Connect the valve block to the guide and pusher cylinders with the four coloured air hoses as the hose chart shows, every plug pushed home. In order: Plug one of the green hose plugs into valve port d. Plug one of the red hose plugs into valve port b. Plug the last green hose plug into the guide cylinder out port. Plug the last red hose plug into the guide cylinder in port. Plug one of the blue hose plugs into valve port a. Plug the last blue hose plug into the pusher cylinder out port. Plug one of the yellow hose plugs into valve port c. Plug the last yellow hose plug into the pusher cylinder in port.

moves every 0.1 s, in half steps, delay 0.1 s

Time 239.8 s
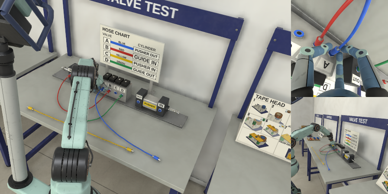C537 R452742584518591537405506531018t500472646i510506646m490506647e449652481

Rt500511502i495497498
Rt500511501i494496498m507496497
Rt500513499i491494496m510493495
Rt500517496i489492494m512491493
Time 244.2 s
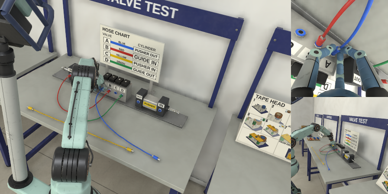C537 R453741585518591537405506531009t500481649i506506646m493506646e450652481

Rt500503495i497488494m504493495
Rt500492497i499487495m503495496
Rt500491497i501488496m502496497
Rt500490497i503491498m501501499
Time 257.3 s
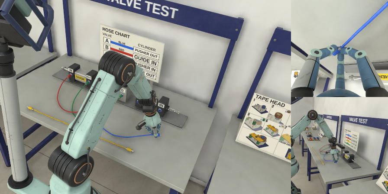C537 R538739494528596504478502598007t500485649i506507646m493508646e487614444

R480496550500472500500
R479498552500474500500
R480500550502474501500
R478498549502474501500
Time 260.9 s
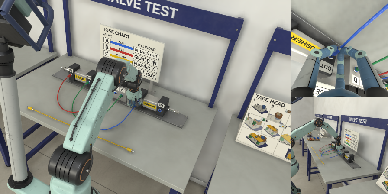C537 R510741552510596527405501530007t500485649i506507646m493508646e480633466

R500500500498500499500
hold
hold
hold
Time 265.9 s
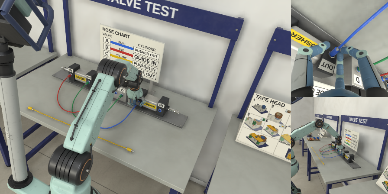C537 R510740555510596526405502530022t500465648i508508646m489504646e480635468

R493488492m491495500
R494482491m497500501
R494480491t500502500i500498501m505505502
R496480492t500503500i501498501m508506502
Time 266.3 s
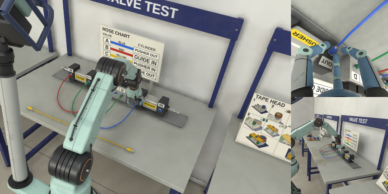C537 R509737553511596526405502530026t500466648i507508646m483502646e479632466

R498484493t500504499i501498501m507504500
R496488495
R497494498i500499500
R498496499m501500500
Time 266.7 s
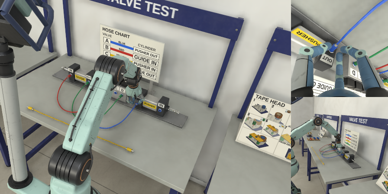C537 R509734551511596526405502530019t500469647i508506647m489506647e479629464

hold
hold
hold
R490496493502496501500
R478488486503492500500
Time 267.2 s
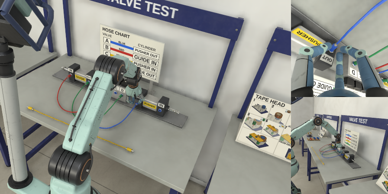C537 R508734551510596526405502530019t500469647i508505647m490506647e479628463

R464480478504488498500
R452480471504484498500
R441486465501478498500
R431494465500474500500
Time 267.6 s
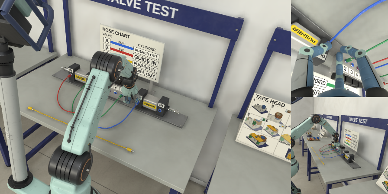C537 R499730546508595530402503520019t500469647i508505647m490506647e474620457

R425498473500474500500
R423500482499474502500
R422500487499474502500
R423502489500474500500
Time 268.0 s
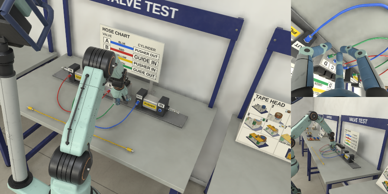C537 R483730540502595531400503500019t500469647i508505647m490506647e468616454

R420502493500474500500
R421502495497476500500
R422502497497476500500
R422504497499476502500
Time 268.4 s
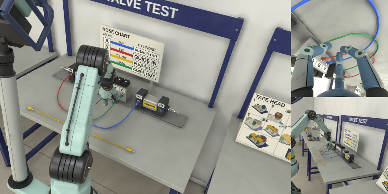C537 R465730539497595530402503481019t500469647i508505647m490506647e462614453

R422502497499478502500
R421500498500478500500
R422502501500476500500
R422506501499476502500
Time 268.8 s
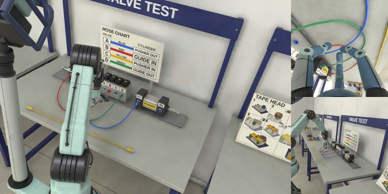C537 R448730538492595529407503464019t500469647i508505647m490506647e456614454

R422506504499478502500
R422504507499478502500
R421504505500476500500
R419506504500476500500
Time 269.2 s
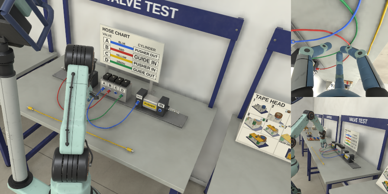C537 R433731538488596527413503450019t500469647i508505647m490506647e452616456

R420506507500478503500
R420508507500478503500
R422508507500478500500
R422506507500478500500
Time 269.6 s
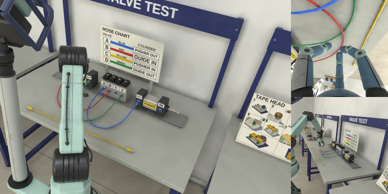C537 R413733540482596524425502434019t500469647i508505647m490506647e443620460

R424508505499478502500
R424508505499478502500
R422506504500476500500
R423506502502476501500
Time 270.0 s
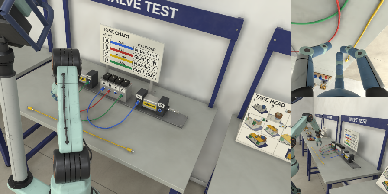C537 R395735540479596520437502422019t500469647i508505647m490506647e435625463

R422510501502478501500
R420512500500478500500
R423514499499476502500
R424518498499476502500
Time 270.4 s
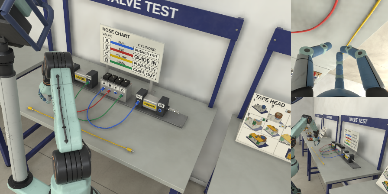C537 R378737540476596516452502412019t500469647i508505647m490506647e426632465

R431532495502478501500
R439544494502480501500
R450544497500484500500
R460538497500488500500
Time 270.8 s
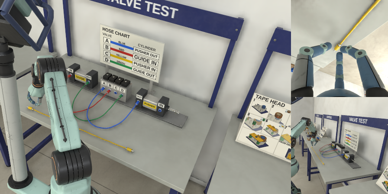C537 R363744539474596511467502406019t500469647i508505647m490506647e418642468

R472530497500492503500
R480520497500494503500
R488510499
hold
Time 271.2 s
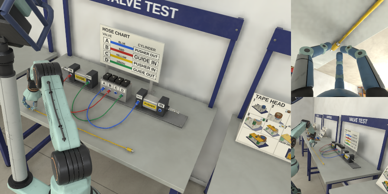C537 R357750538472596510473502404019t500469647i508505647m490506647e415646470

hold
hold
R500504500
R498508499
R497512500500498500500
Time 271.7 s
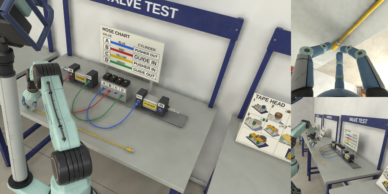C537 R357751538472596510473502404019t500469647i508505647m490506647e415647470

R499514502
R499512502500498500500
R499510502
R498510499
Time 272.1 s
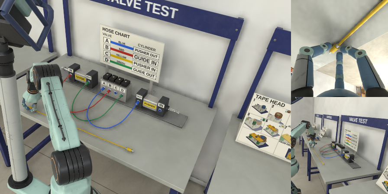C537 R357753538472596509474502404019t500469647i508505647m490506647e415648470

R498508499
hold
Ri501500501
Ri502500502
Ri504500502
Rt500510500i503500501m506496497
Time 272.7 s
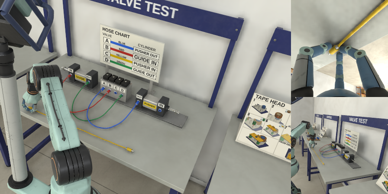C537 R357754538472596509474502403018t500469647i507505647m490506647e415649471

Rt500511502i496497497
Rt500512501i492495495
Rt500512500i489493493
Rt500514498i487492491m505497498
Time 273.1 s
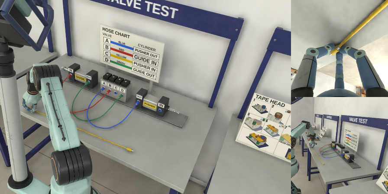C537 R357754539472596510474502403009t500478649i506504645m493504645e415649471

Rt500516497i486490490m505498499
Rt500520493i487489489m504498498
Rt500525489i488487490
Rt500528485i490485489
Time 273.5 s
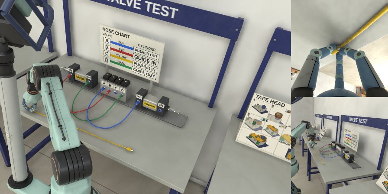C537 R357754539472596510474502404007t500482650i503506644m491506647e415649471

Ri492482489m507496496
hold
hold
R501494498498496499500
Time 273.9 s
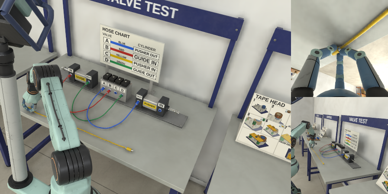C537 R357754539472596510474502403007t500484649i503507644m491507647e415649471

R504484498498494499500
R511472498500494500500
R522466494500494500500
R536470489500496500500
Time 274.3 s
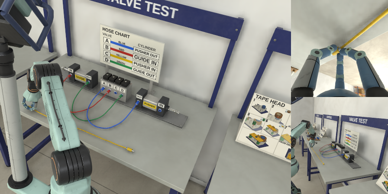C537 R359749538472596508478502402007t500484649i503507644m491507647e417645469

R546480485
R553486483
R556490482
R556492482
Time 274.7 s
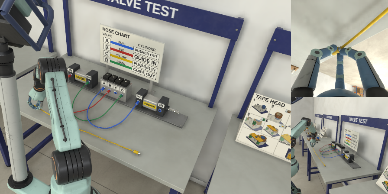C537 R370746534472596508479502402007t500484649i503507644m491507647e424636467

R553494483
R554494481
R553496483
R555496484
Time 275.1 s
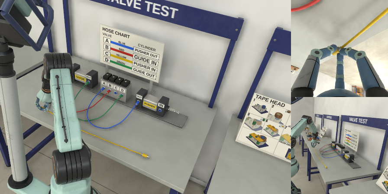C537 R382744530472596508479502402007t500484649i503507644m491507647e430630465

R555496484
R555494484
R555492487
R554488491
